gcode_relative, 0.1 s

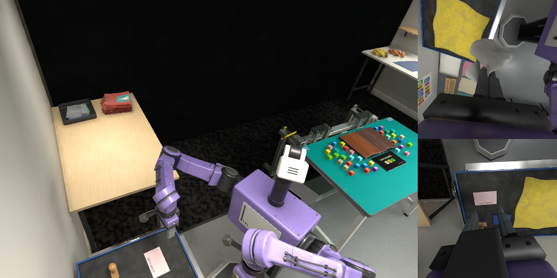R 436 -223 1210, 0 0 -100, 12 99 0, 44. L 437 152 1402, 0 1 -100, -99 11 0, 6. Base. Camera 787 275 2219, -56 -52 -65, -73 68 8

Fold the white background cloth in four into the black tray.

T2 G91 G1 X0.0 Y0.0 Z0.0 A0.0 B0.0 C0.0 S0.0
